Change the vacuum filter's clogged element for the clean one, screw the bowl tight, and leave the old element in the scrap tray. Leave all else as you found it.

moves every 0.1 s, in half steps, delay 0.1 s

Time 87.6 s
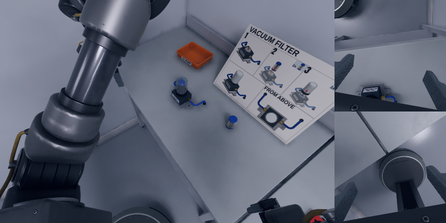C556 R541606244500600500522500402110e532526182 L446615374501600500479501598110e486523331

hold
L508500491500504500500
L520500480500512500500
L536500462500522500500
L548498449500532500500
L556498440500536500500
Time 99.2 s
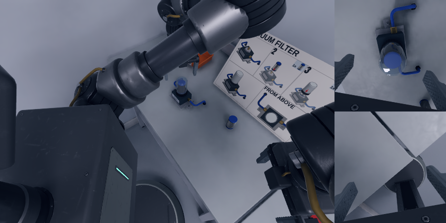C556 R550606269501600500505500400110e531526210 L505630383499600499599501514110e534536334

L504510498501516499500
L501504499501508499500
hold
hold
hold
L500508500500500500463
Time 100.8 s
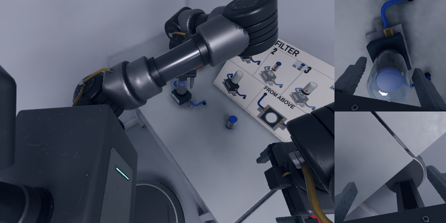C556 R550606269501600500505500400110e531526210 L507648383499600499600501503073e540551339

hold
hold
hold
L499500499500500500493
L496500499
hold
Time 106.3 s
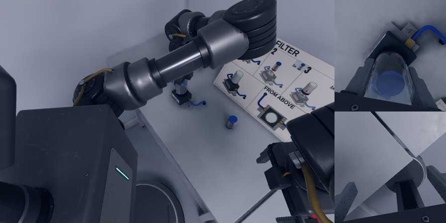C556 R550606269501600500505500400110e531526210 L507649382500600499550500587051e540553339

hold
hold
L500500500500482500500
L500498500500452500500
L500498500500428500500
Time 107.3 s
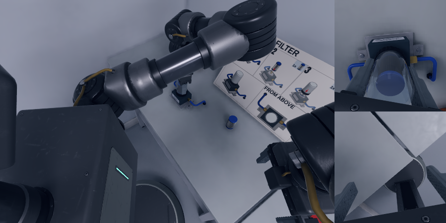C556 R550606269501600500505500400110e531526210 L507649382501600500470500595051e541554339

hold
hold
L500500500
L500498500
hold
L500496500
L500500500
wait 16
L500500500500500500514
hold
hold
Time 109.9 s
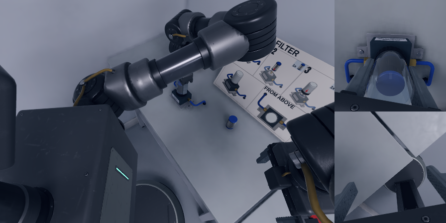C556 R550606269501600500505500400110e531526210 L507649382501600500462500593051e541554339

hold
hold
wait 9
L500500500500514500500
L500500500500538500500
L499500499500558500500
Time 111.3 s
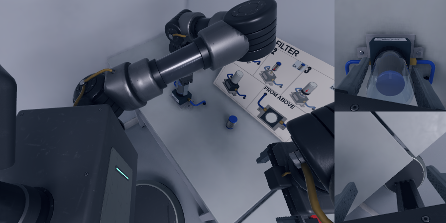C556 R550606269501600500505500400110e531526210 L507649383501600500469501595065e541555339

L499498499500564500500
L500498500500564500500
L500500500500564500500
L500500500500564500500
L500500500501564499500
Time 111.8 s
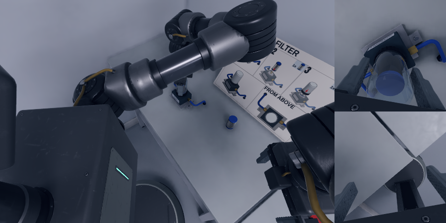C556 R550606269501600500505500400110e531526210 L507649382500600499526501597065e541555339

L500500500501564499500
L499500499500564500500
L500500500500564500500
L500500500500564500500
L500500500500564500500
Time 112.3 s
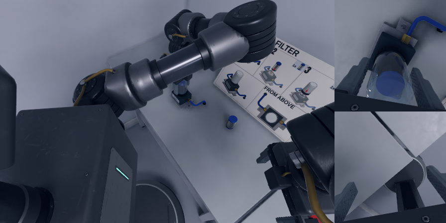C556 R550606269501600500505500400110e531526210 L507649383500600499574500567065e541555339

L500498500500564500500
L500498500500564500500
L499500499500564500500
L500500497500564500500
L500500497499564499500
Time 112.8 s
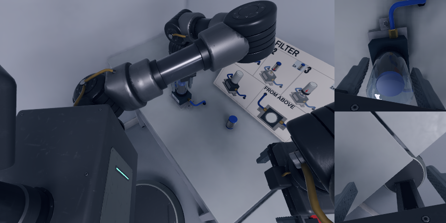C556 R550606269501600500505500400110e531526210 L506649383500600499599500515065e541556339

L500500500499564499500
L500500500500564500500
L500500500501564499500
L499498499501564499500
L499498499500564500500
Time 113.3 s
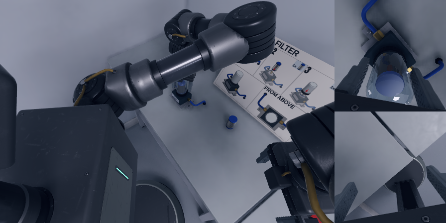C556 R550606269501600500505500400110e531526210 L506649383500600499591499458065e541556339

L500500500500564500500
L499500501500564500500
L499500501500564500500
L500500500500564500500
L500500500500550500500
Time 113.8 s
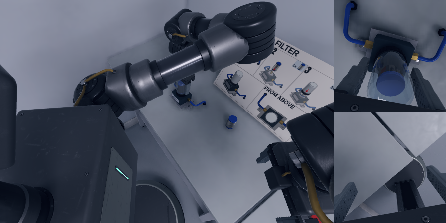C556 R550606269501600500505500400110e531526210 L506649383500600499553500415065e541557340

L499500499500526500500
hold
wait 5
L500498500500500500492
hold
hold
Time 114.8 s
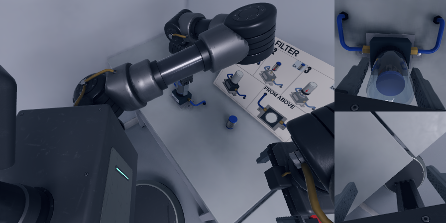C556 R550606269501600500505500400110e531526210 L506649383499600499537499407065e541557339

L500500500
L500500500500500500492
hold
L500500500500500500492
hold
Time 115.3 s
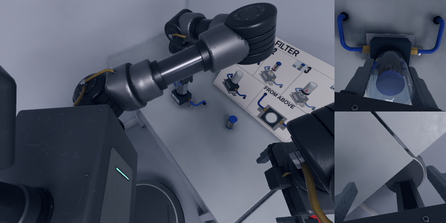C556 R550606269501600500505500400110e531526210 L506649383499600500537500407052e541557339

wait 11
L500500500500500500500
hold
hold
hold
hold
hold
hold
hold
hold
hold
L500500500500482500500
L500500500500450500500
L500500500500426500500
L500500500500418500500
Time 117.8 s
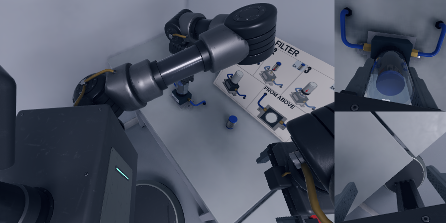C556 R550606269501600500505500400110e531526210 L506649383499600499551500414051e541557339

L500500500500416500500
L500500500500418500500
L500500500500416500500
L500500500499416501500
L500500500499418501500
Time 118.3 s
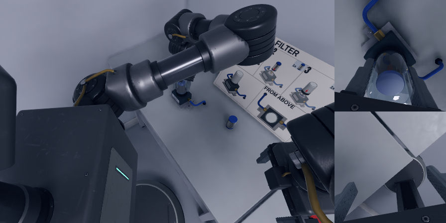C556 R550606269501600500505500400110e531526210 L506649383500600499596500472051e542557339

L500500500499418501500
L500500500499418501500
L500500500499418501500
L500500500499416501500
L500500500499416501500
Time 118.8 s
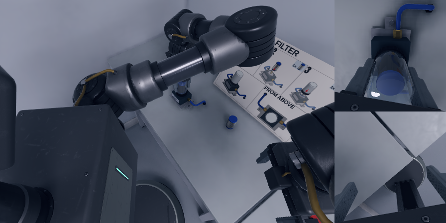C556 R550606269501600500505500400110e531526210 L507649383500600499590500544051e542558339

L500500500499418501500
L500500500499418501500
L500500500499418501500
L500500500497418500500
L500500500497418500500
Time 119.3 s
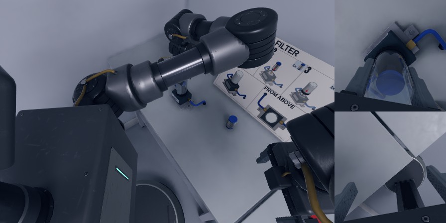C556 R550606269501600500505500400110e531526210 L507649382501600500535500594051e542559338

L500500500497416500500
L499500499497416500500
L499500499497434500500
L499500499497466500500
hold
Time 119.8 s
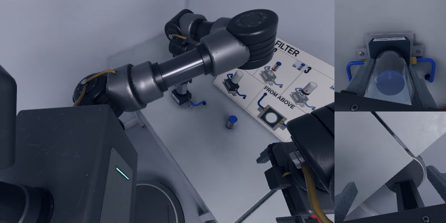C556 R550606269501600500505500400110e531526210 L507649383501600500466500594051e542560338

hold
L500500500500500500500
hold
L500498500e496488502
hold
L500500500
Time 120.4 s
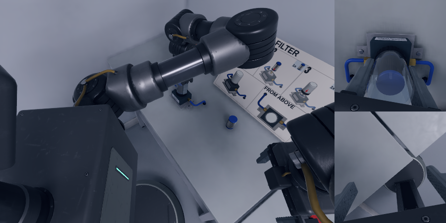C556 R550606269500600500505500400110e531526210 L507649383501600500462500593051e542559338

Le503508500
hold
hold
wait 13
L500500500500500500514
hold
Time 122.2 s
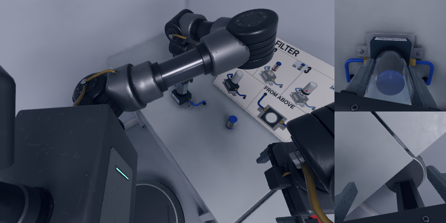C556 R550606269501600500505500400110e531526210 L507649383501600500462500593051e542559338

hold
hold
hold
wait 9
L500500500500512500500
L500500500500536500500
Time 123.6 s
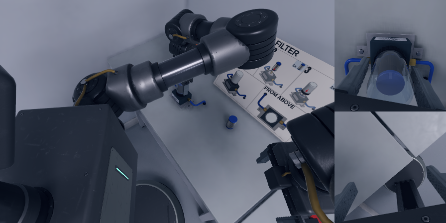C556 R550606269501600500505500400110e531526210 L507649383501600500462500593065e542559338

L499500499500556500500
L499498499500564500500
L500498500500564500500
L500500500500564500500
L500500500500564500500
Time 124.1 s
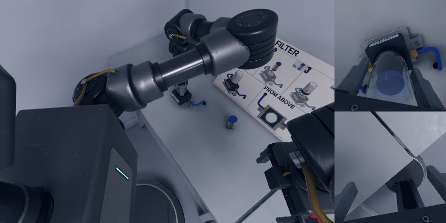C556 R550606269501600500505500400110e531526210 L507648383501600500507500600065e542559338

L500500500500564500500
L500500500501564499500
L499500499501564499500
L499500499500564500500
L500500500500564500500
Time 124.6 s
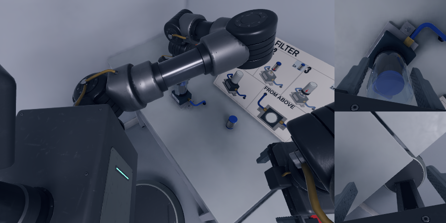C556 R550606269501600500505500400110e531526210 L507649383501600500561499579065e542560339

L500500500500564500500
L500498500500564500500
L499498499500564500500
L500500497500564500500
L501500499500564500500
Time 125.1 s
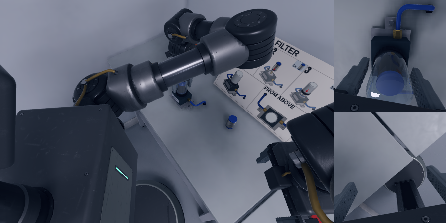C556 R550606269501600500505500400110e531526210 L506648383501600499594500533065e542560339

L500500500500564500500
L500500500499564499500
L500500500499564499500
L500500500500564500500
L500498500501564499500
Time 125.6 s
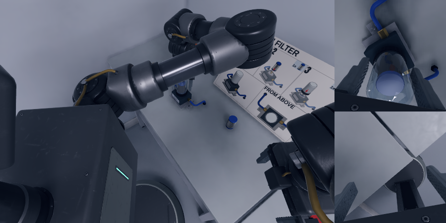C556 R550606269501600500505500400110e531526210 L507649383500600498597499476065e542560340

L500498497501564499500
L500500497500564500500
L500500500500564500500
L500500500500564500500
L499500501500564500500
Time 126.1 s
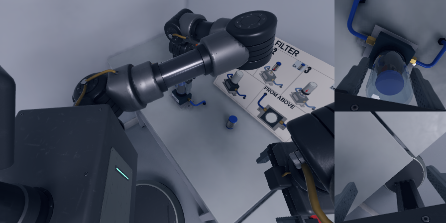C556 R550606269501600500505500400110e531526210 L507649383500600499568499426065e542561339

L500500500500552500500
L500500500500528500500
L499500499500508500500
hold
hold
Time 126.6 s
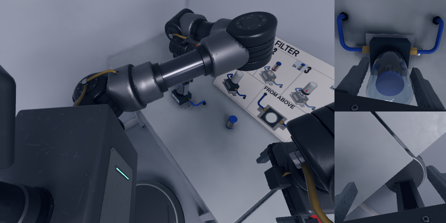C556 R550606269501600500505500400110e531526210 L507649383499600499537499407065e543561339

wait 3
L500498500500500500492
hold
hold
L500500500500500500492
hold
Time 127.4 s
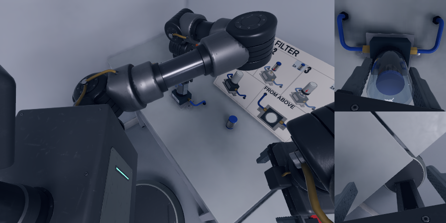C556 R550606269501600500505500400110e531526210 L507648383499600499538499407052e543561339

L500500500500500500492
hold
hold
hold
hold
hold
L500500500500500500500
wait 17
L500500500500484500500
L500500500500454500500
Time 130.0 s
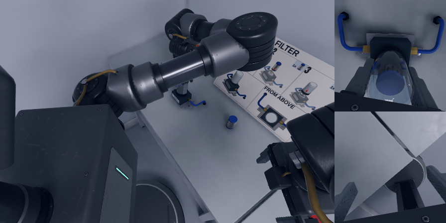C556 R550606269501600500505500400110e531526210 L507648383499600499539500408051e543561338

L500500500500428500500
L500500500500418500500
L500500500500418500500
L500500500500418500500
L500500500500416500500
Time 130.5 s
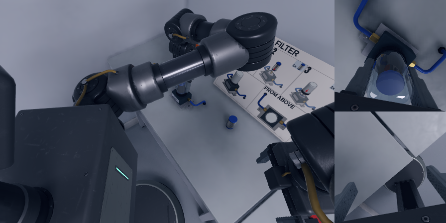C556 R550606269501600500505500400110e531526210 L506648383500600499587500450051e543561339

L500500500500416500500
L500500500499418501500
L500500500499418501500
L500500500499416501500
L500500500499418501500
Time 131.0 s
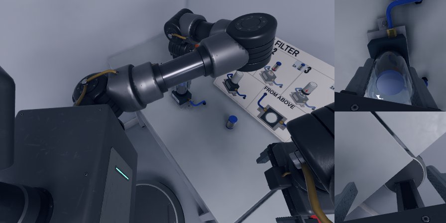C556 R550606269501600500505500400110e531526210 L506648383500600499597500523051e543562339

L500500500499418501500
L500500500499418501500
L500500500499418501500
L500500500499418501500
L500500500499416501500
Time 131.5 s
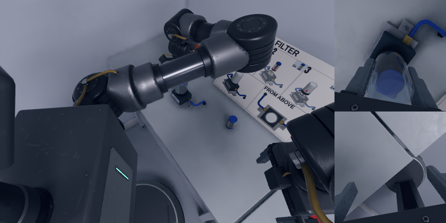C556 R550606269501600500505500400110e531526210 L507648382501600499556500583051e543562339

L500500500499418501500
L500500500497418500500
L500500500497416500500
L500500500497416500500
L499500499497434500500
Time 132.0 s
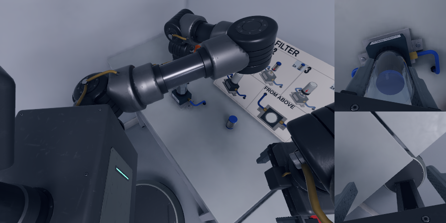C556 R550606269501600500505500400110e531526210 L507648382501600500485500599051e543563338

L499500499497464500500
L499500499497488500500
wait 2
L500500500500500500500
hold
L500498500e497488500
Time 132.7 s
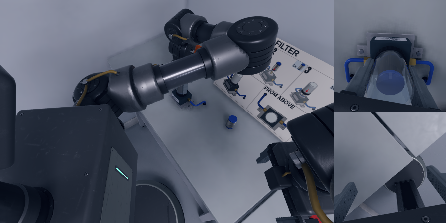C556 R550606269501600500505500400110e531526210 L507648383501600500462500593051e543563338

hold
L500500500e500504500
hold
hold
hold
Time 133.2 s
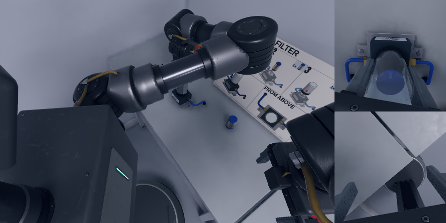C556 R550606269501600500505500400110e531526210 L507648383501600500462500593051e543563338

hold
hold
hold
hold
hold
hold
hold
hold
hold
hold
hold
hold
hold
L500500500500500500514
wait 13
L500500500500512500500
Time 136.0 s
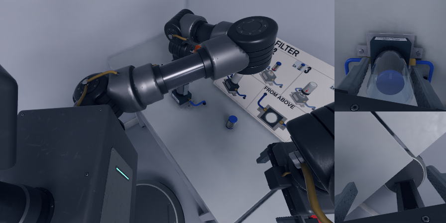C556 R550606269501600500505500400110e531526210 L507648383501600500462500593065e543563338

L500500500500536500500
L500500500500556500500
L499498499500564500500
L499498499500564500500
L499500499500564500500
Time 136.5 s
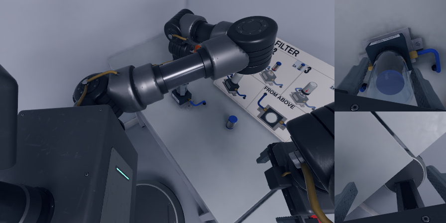C556 R550606269501600500505500400110e531526210 L507648382501600500501500600065e543563338

L500500500500564500500
L500500500500564500500
L500500500501564499500
L500500500501564499500
L500500500500562500500
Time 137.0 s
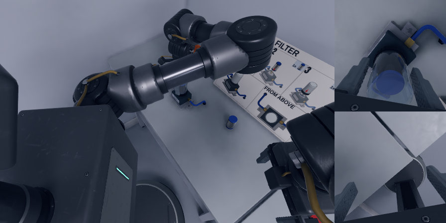C556 R550606269501600500505500400110e531526210 L507648382502600500556499583065e543563338

L500498500500564500500
L500500500500564500500
L499500499500564500500
L499500499500564500500
L500498500500564500500
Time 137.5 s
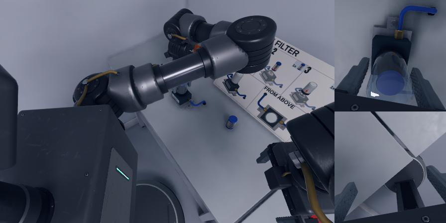C556 R550606269501600500505500400110e531526210 L506648383501600499592500539065e543563339

L501500499500564500500
L501500499500564500500
L500500500499564499500
L500498500499566499500
L499500499501564499500
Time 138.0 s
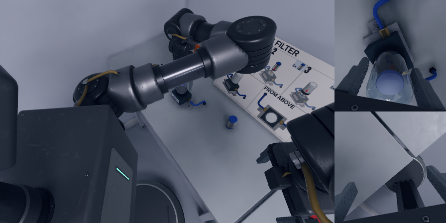C556 R550606269500600500505500400110e531526210 L506648383500600498598499482065e543564339

L499500499501564499500
L500500500500564500500
L500498500500564500500
L499500501500564500500
L499500501500564500500
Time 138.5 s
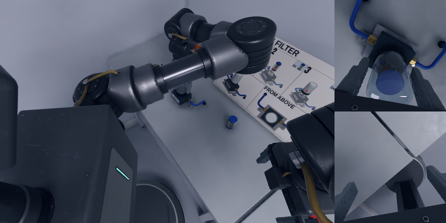C556 R550606269501600500505500400110e531526210 L506648383500600498572499431065e543564339

L500500500500564500500
L501500499500552500500
L499500499500528500500
hold
hold
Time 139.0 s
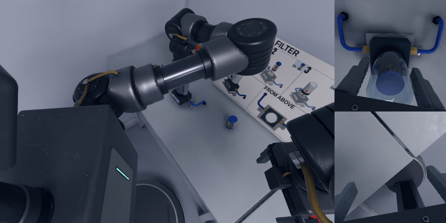C556 R550606269501600500505500400110e531526210 L507648383499600499537499407065e543565339

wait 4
L501498499500500500492
hold
L500500500
L499500499500500500492
L499500499500500500492
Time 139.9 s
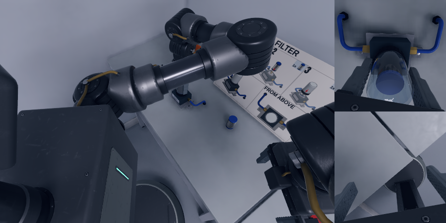C556 R550606269501600500505500400110e531526210 L507648383499600499538499407057e543564338

L500500500500500500492
hold
hold
L500500500500500500492
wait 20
L500500500500484500500
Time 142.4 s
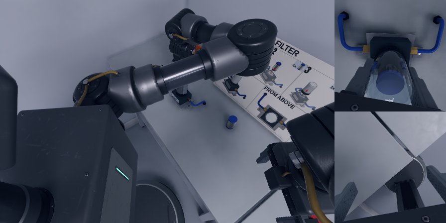C556 R550606269501600500505500400110e531526210 L506648383499600499538500407051e543565338

L500500500500454500500
L500500500500428500500
L500500500500418500500
L500500500500418500500
L500500500500416500500
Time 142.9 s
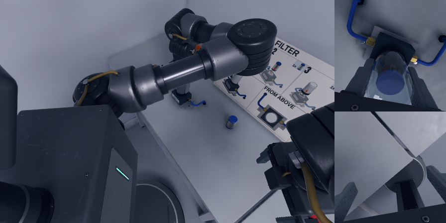C556 R550606269501600500505500400110e531526210 L506648383499600499573500432051e543565338

L500500500500418500500
L500500500500418500500
L500500500500418500500
L500500500500416500500
L500498500499416501500
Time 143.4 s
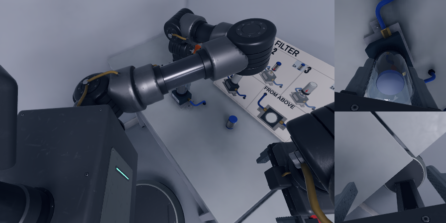C556 R550606269501600500505500400110e531526210 L506648383500600498600500500051e543565339

L500498500499416501500
L500498500499418501500
L500498500499418501500
L500498500499418501500
L499498499499416501500
